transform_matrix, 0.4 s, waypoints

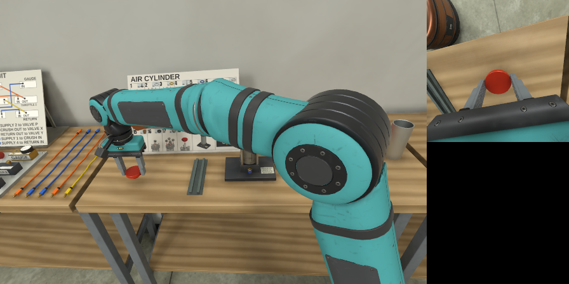R 615 508 57, 0 0 -100, 25 97 0, 53. Base. Camera -18 317 539, 83 -10 -56, -17 -98 -9
matrix: -0.967 0.253 -0.002 0.615 0.253 0.967 0.001 0.508 0.002 0.000 -1.000 0.057; gripper: 0.053
base: 0.000 0.000 0.000

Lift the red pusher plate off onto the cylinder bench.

matrix: -0.967 0.254 0.005 0.616 0.254 0.967 0.005 0.517 -0.004 0.006 -1.000 0.022; gripper: 0.070
